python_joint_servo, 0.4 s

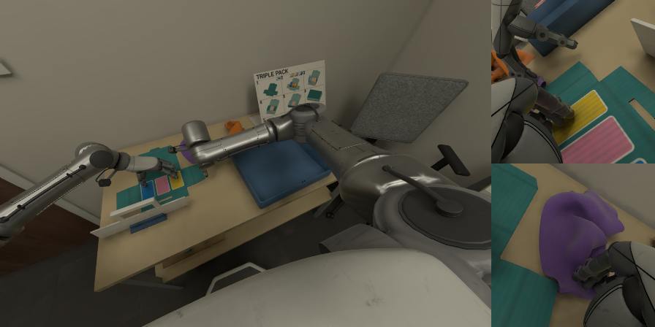R joints 67 33 -80 108 45 -86 100, 605 -16 29, -20 3 -98, 97 -15 -21, 104, tips 9 -10 133, 25 112 135, 7 112 135, -11 113 131. L joints 45 53 -50 104 89 -60 -38, 600 170 16, 1 -3 -100, -9 100 -3, 104, tips 9 8 133, 25 -112 135, 6 -112 136, -11 -113 131. Torso joints 675. Base. Camera 126 -26 588, 59 -23 -78, -36 -93 0
right.servo_j([1.165, 0.579, -1.400, 1.885, 0.781, -1.498, 1.740])
right.gripper.move(0.104)
right.move_thumb(0.009, -0.010, 0.133)
right.move_index(0.025, 0.112, 0.135)
right.move_middle(0.007, 0.112, 0.135)
right.move_ring(-0.011, 0.113, 0.131)
left.servo_j([0.786, 0.921, -0.880, 1.823, 1.561, -1.041, -0.656])
left.gripper.move(0.104)
left.move_thumb(0.009, 0.008, 0.133)
left.move_index(0.025, -0.112, 0.135)
left.move_middle(0.006, -0.112, 0.136)
left.move_ring(-0.011, -0.113, 0.131)
torso.move(0.675)
base.move(0.000, 0.000, 0.000)

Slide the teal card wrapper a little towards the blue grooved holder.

right.servo_j([1.159, 0.609, -1.391, 1.858, 0.791, -1.464, 1.695])
right.move_middle(0.007, 0.113, 0.135)
left.servo_j([0.788, 0.916, -0.888, 1.817, 1.555, -1.046, -0.650])
left.gripper.move(0.102)
left.move_thumb(0.009, 0.006, 0.134)
left.move_middle(0.006, -0.112, 0.137)
